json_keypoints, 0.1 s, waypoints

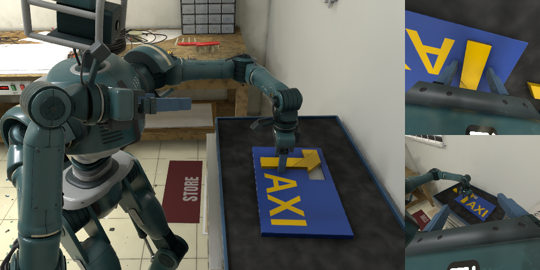R 367 -141 385, 39 87 -29, 91 -31 29, 110. L 489 246 28, 0 0 -100, -45 89 0, 66. Base. Camera 720 -608 695, -42 72 -55, 87 50 -1
{"right": {"points": [320.0, -245.5, 419.5, 308.2, -120.6, 365.8, 425.9, -160.8, 403.7]}, "left": {"points": [488.8, 246.2, 148.1, 469.5, 284.4, 28.0, 508.2, 207.3, 28.2]}, "base": [0.0, 0.0, 0.000]}

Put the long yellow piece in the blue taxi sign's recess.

{"right": {"points": [320.1, -245.4, 420.1, 308.4, -120.5, 366.4, 426.0, -160.8, 404.3]}, "left": {"points": [489.3, 245.2, 152.1, 468.9, 285.4, 32.7, 507.9, 207.9, 31.5]}, "base": [0.2, -0.1, 0.001]}
